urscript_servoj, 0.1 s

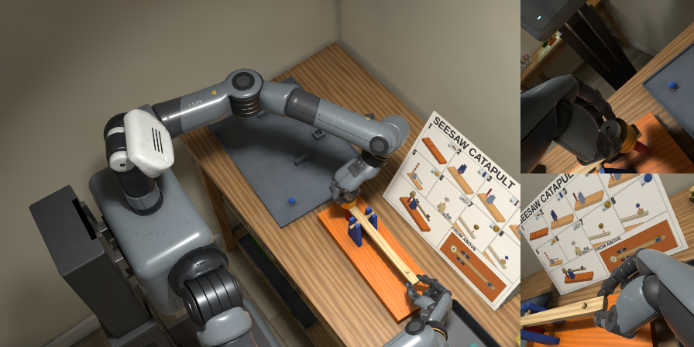R joints -10 52 11 103 107 -56 25, 509 -336 113, 2 93 -37, 97 -11 -22, 7, tips 17 28 123, 24 58 125, 6 45 63, -14 43 56. L joints 91 15 -77 60 125 -105 -118, 505 -63 167, 0 -1 -100, 100 -6 0, 21, tips 17 -27 123, 25 -66 124, 6 -64 124, -14 -43 56. Torso joints 634. Camera -1 -751 1562, 21 52 -83, 85 -52 -11
servoj([-0.1780, 0.9089, 0.1845, 1.7973, 1.8627, -0.9842, 0.4377]) # right
rq_move(237) # right
set_thumb([0.017, 0.028, 0.123]) # right
set_index([0.024, 0.058, 0.125]) # right
set_middle([0.006, 0.045, 0.063]) # right
set_ring([-0.014, 0.043, 0.056]) # right
servoj([1.5869, 0.2617, -1.3511, 1.0419, 2.1823, -1.8293, -2.0640]) # left
rq_move(198) # left
set_thumb([0.017, -0.027, 0.123]) # left
set_index([0.025, -0.066, 0.124]) # left
set_middle([0.006, -0.064, 0.124]) # left
set_ring([-0.014, -0.043, 0.056]) # left
set_torso([0.634])

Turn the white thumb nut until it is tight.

servoj([-0.1798, 0.9132, 0.1865, 1.8048, 1.8624, -0.9838, 0.4465]) # right
rq_move(255) # right
set_thumb([0.021, 0.044, 0.118]) # right
set_index([0.023, 0.043, 0.119]) # right
set_ring([-0.013, 0.043, 0.056]) # right
servoj([1.6100, 0.2194, -1.3695, 1.0125, 2.1493, -1.8928, -2.1836]) # left
rq_move(238) # left
set_thumb([0.018, -0.044, 0.118]) # left
set_index([0.024, -0.059, 0.122]) # left
set_middle([0.006, -0.057, 0.121]) # left
set_ring([-0.013, -0.043, 0.056]) # left
set_torso([0.632])
